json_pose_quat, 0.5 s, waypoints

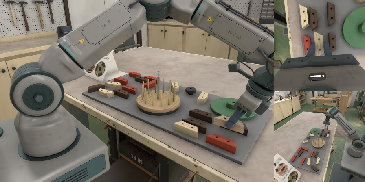R 504 -300 73, -5 40 -92, 99 14 0, 27. Base. Camera -54 -531 426, 58 70 -41, 76 -65 -4
{"arm": {"position": [0.504, -0.300, 0.073], "rotation": [0.154, -0.640, -0.740, -0.135], "gripper": 0.027}, "base": [0.000, 0.000, 0.000]}

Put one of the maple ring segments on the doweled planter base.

{"arm": {"position": [0.509, -0.201, 0.146], "rotation": [0.188, -0.374, -0.905, -0.078], "gripper": 0.018}}
